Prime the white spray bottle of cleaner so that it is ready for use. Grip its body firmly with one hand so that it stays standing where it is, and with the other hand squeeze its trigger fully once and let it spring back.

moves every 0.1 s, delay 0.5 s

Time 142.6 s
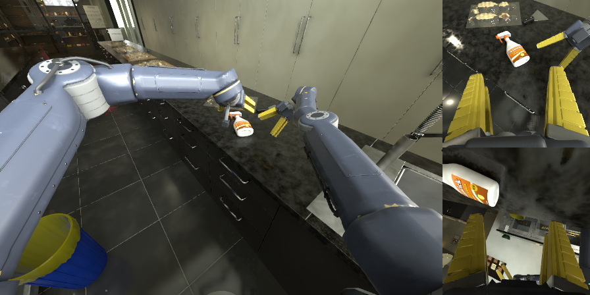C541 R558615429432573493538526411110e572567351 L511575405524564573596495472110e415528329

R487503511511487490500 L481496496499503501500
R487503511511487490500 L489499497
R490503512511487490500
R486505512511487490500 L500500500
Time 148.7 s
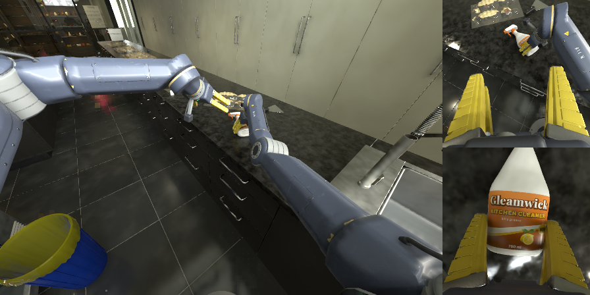C541 R535638452495593537599500514099e538594344 L488570400529567568592500461110e394526321

R507500465499511500500e498530480
R507500468498510499500
R507500472498510499500
R505501477499508500500
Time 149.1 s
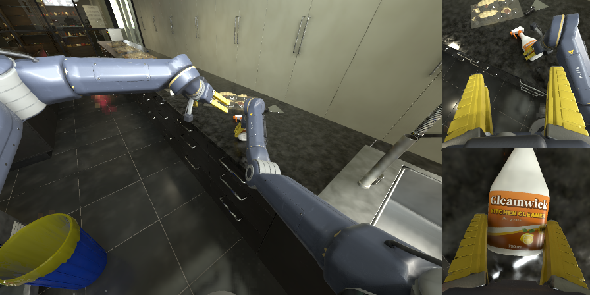C541 R538638439500592538600500500099e534611335 L488570400529567568592500461110e394526321

R504501482499506500514
R503501490
R502501496
hold
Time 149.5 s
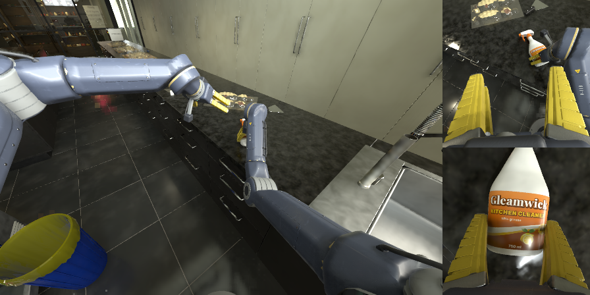C541 R540638426506592538599500485099e533623327 L488570400529567568592500461110e394526321

R500500500
R500497500497501500500
R500493500494501501500
R500490502490500502500
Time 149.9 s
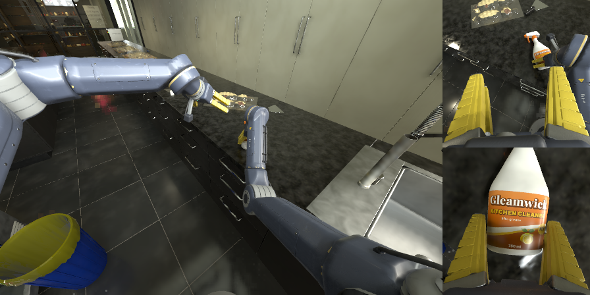C541 R542638421508593537598500479110e532626324 L488570400529567568592500461110e394526321

R501490504486500503500
R502491506483500504500
R502492507482500504500
R503493509483500504500
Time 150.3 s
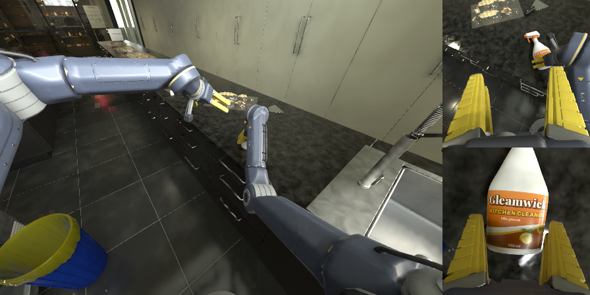C541 R542637421508594533598500479110e533623326 L488570400529567568592500461110e394526321

R503495510484501504500
R502497510487501503500
R501498508491500502500
R499499504496500502500
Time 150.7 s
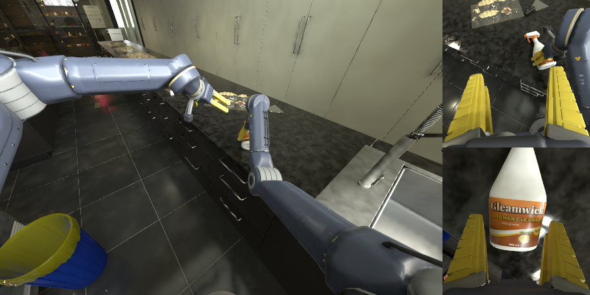C541 R542633423503599511598499479110e539609338 L488570400529567568592500461110e394526321

R499500502499500501500
hold
hold
R500506499
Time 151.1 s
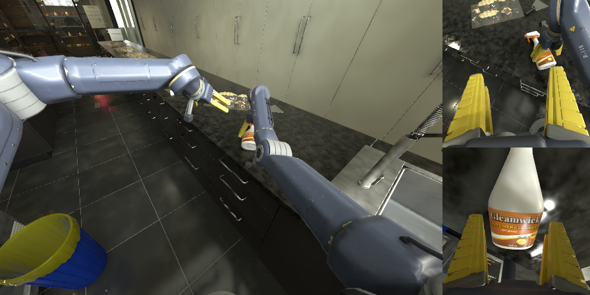C541 R543632427499600491598499478110e543587347 L488570400529567568592500461110e394526321

R500512499
R500515498
R500514499
R500511499
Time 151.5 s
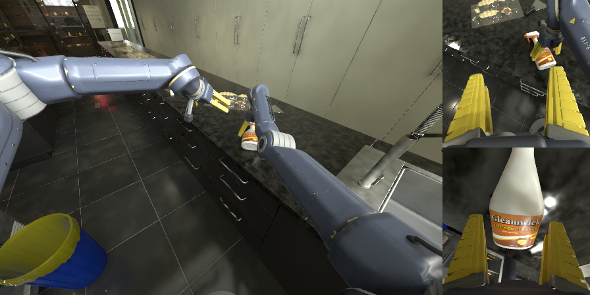C541 R543632427498599490598499478110e544584348 L488570400529567568592500461110e394526321

R500508500
hold
hold
hold
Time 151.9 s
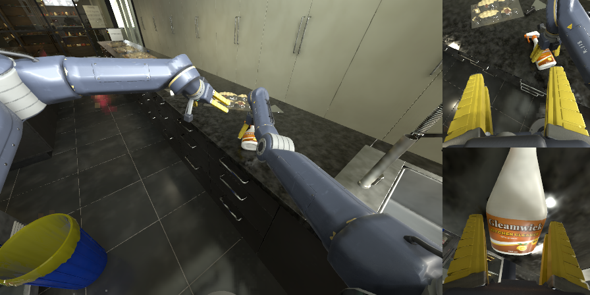C541 R543637427498599490598500478110e543587347 L488570400529567568592500461110e394526321

R500500500500500500460
R500500500500500500460
R500500500500500500460
hold
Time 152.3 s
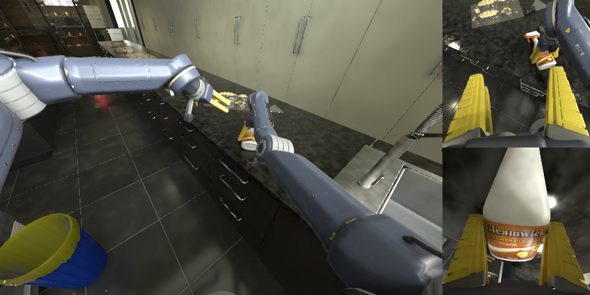C541 R543639427498599490598500478110e543588347 L488570400529567568592500461110e394526321

R500501500500500500460
R500501500500500500490
R501500500500500500490
R501500500500500500490
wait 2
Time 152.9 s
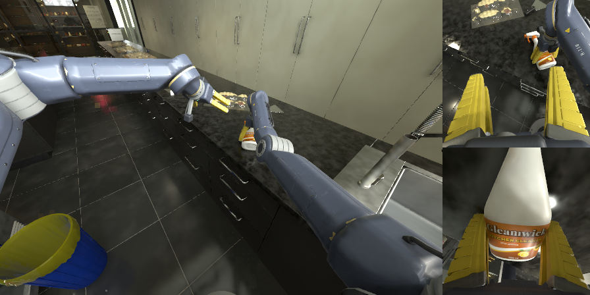C541 R543639427498599490598500478099e543588347 L488570400529567568592500461110e394526321

R500499500502500499500
R500497501506499498500
R500494502510498498500
R500490503514498497500e491537484
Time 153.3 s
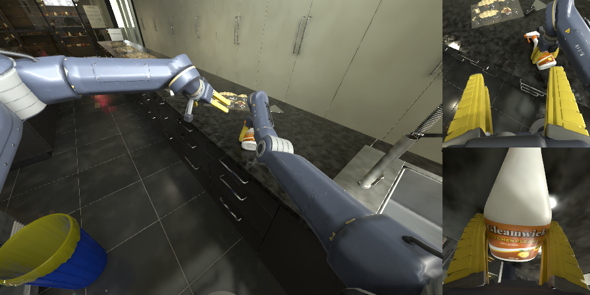C541 R543639427498599490598500478098e543589347 L488570400529567568592500461110e394526321

R500486503517498497500
R499485503519497497500
R500484503519497497500
R500485502519498497500
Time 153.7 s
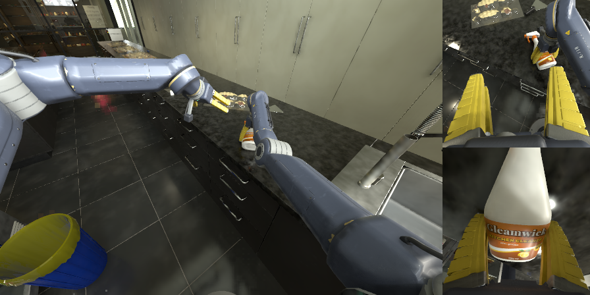C541 R543639427499600495598500479098e541596344 L488570400529567568592500461110e394526321

R499487502519499497500
R499490502518499497500
R500491503518499497500
R501491503519500497500
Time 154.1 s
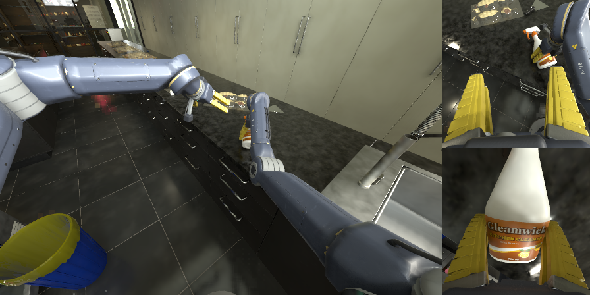C541 R543634428503598519599500483098e536610336 L488570400529567568592500461110e394526321

R501491503519500497500
R501491503519500497500
R500493502519501497500
R500494501519501497500
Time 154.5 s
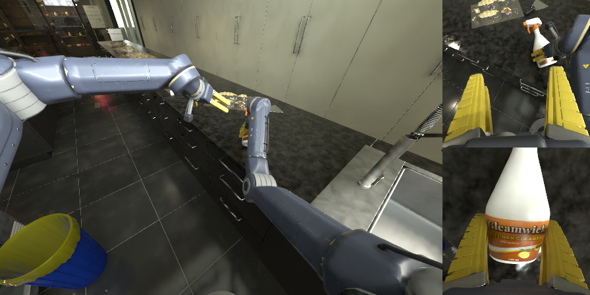C541 R543630429506589544599500485098e530621327 L488570400529567568592500461110e394526321

R499495501519501497500e501524474
R500495502519501497490e511526475
R500496502519501497490e511524476
R500499501518502497490
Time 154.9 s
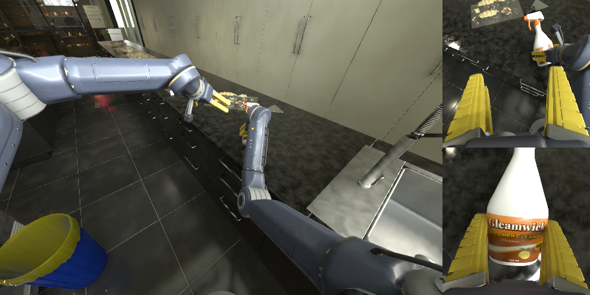C541 R543627431509574567599500485098e526630318 L488570400529567568592500461110e394526321

R500502502518503496460e503519475
R500500500499500500460e500499501
R501501499492499502460
R499498500495499501460
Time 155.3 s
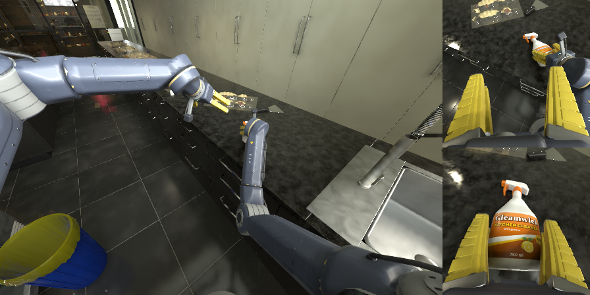C541 R543624432514553584599501483092e528640308 L488570400529567568592500461110e394526321

R500505499499500500460
R500502501500500500460
R500502500499500500471
hold
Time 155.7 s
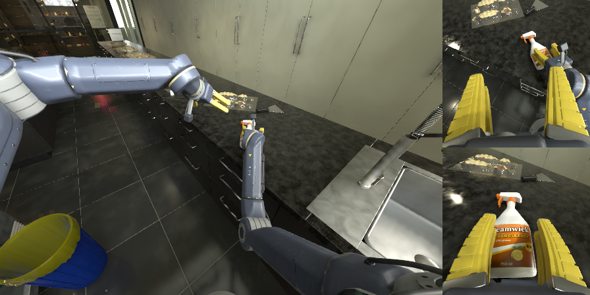C541 R543623432516543589598501481063e527641306 L488570400529567568592500461110e394526321

R500500500
hold
hold
R500497502496499501540
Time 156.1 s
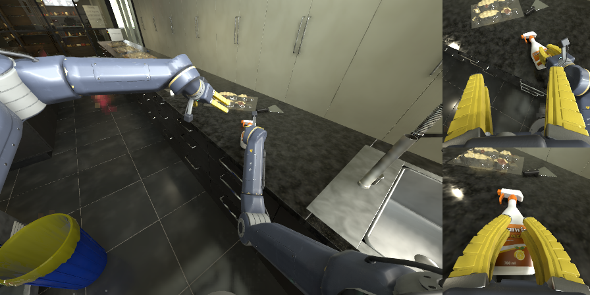C541 R543624432516544588598501482008e527641306 L488570400529567568592500461110e394526321

R500494504492499501540
R500493508488499502540
R500494510485500502540
R500496513484499503540
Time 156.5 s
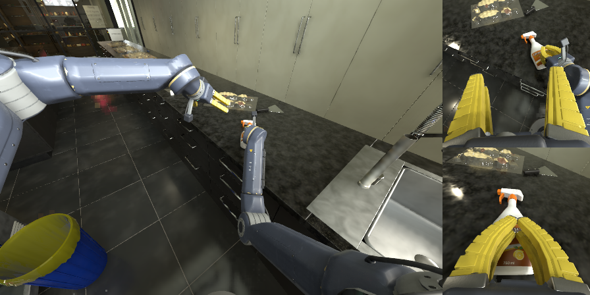C541 R543624432516545588598500482000e527641306 L488570400529567568592500461110e394526321

R499499515483499503540
R499503517482499503540
R499505518482499503540
R500508518482499503533
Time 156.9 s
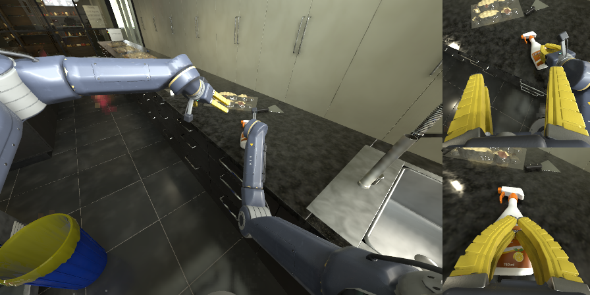C541 R543622434514556582598500483010e529634315 L488570400529567568592500461110e394526321

R500510518483499503500
R501510516484499502500
R501510514486499502500
R501508511489499502500
